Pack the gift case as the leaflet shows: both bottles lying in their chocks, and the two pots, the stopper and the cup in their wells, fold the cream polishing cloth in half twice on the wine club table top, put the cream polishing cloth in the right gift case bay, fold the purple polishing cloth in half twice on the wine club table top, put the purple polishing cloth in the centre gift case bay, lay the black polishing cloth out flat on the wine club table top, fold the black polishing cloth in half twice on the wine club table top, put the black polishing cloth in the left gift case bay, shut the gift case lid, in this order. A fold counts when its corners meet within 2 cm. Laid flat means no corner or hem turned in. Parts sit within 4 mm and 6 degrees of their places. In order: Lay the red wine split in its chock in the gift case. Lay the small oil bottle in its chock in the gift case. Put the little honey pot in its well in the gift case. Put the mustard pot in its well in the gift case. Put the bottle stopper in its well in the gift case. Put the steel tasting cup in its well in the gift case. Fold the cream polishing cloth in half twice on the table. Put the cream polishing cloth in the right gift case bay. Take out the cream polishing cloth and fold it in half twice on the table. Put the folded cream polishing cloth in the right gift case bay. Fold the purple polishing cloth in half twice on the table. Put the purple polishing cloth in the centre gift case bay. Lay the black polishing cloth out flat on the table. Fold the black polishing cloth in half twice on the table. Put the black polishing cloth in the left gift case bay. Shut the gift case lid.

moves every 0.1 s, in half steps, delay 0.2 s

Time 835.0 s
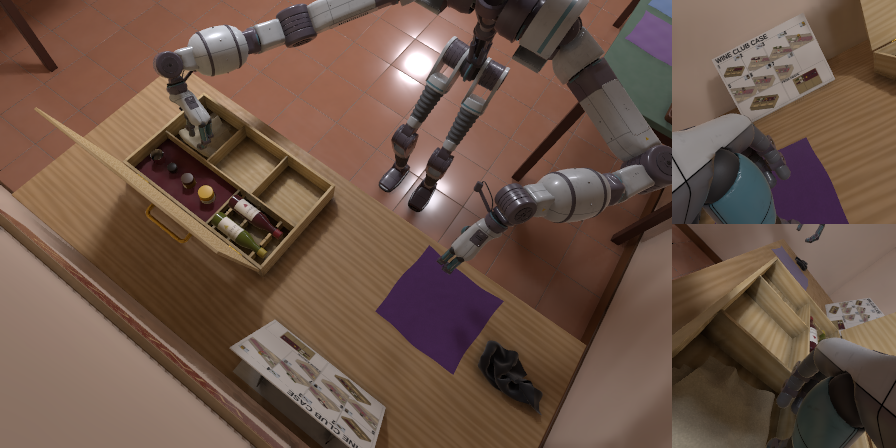C566 R404826469484596476573495432037t522530652i530586654m506589654e486774550 L608802361489599508560500580050t521477653i530407654m506407655e742751409

hold
hold
hold
R500502500
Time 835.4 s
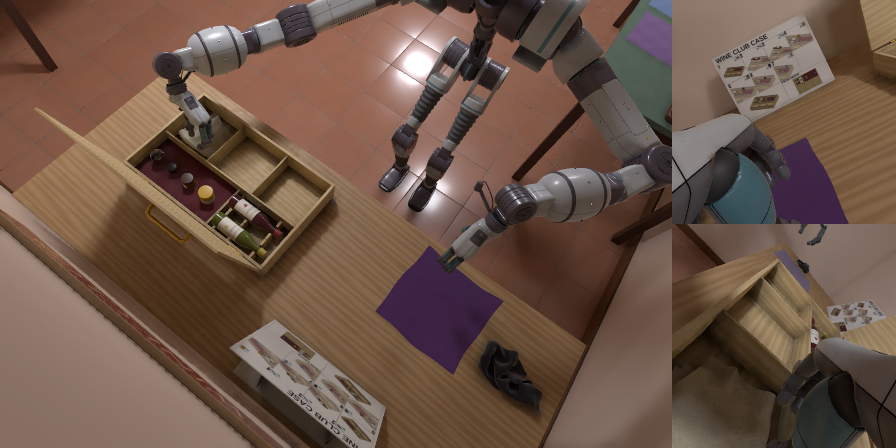C566 R404826469485596476573495432042t521527653i530590654m506589654e486773549 L608801361489599508560500580050t521477653i530407654m506407655e742751409

R500508500
R499512498
R499512498
R499510498
R500512500
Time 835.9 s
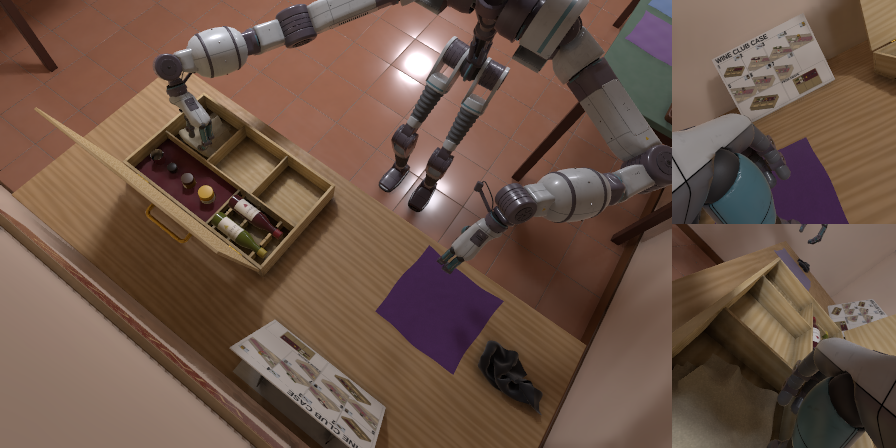C566 R404828468485596476573495432042t521527653i530590654m506589654e486773548 L608801361489599508560500580050t521477653i530407654m506407655e742751409

R500512500
R500512500
R500512500
R500512500
